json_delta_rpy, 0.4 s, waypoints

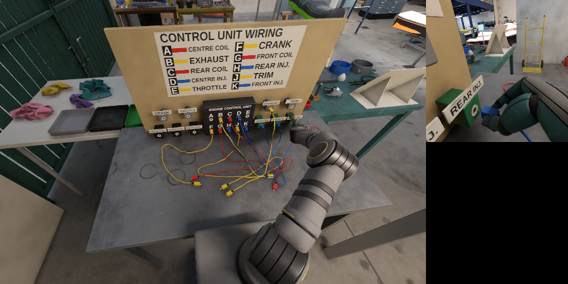R 621 -388 61, 77 1 -63, 1 -100 0, 4, tips 15 28 105, 13 50 105, 6 38 53. Base. Head -8 49. Camera 17 147 707, 65 -9 -75, -14 -99 0

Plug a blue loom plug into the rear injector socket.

{"arm": {"position": {"x": 11.6, "y": 0.5, "z": 2.0}, "rotation": {"roll": 0.1, "pitch": 1.2, "yaw": 0.4}, "grip": 0.00, "thumb": {"thumb_x": 0.0, "thumb_y": 7.0, "thumb_z": -2.0}, "index": {"index_x": 1.3, "index_y": -8.3, "index_z": -2.2}, "middle": {"middle_x": 0.0, "middle_y": 0.0, "middle_z": -0.1}}, "base": {"forward": 0.0, "left": -0.2, "turn_left": 0.0}}
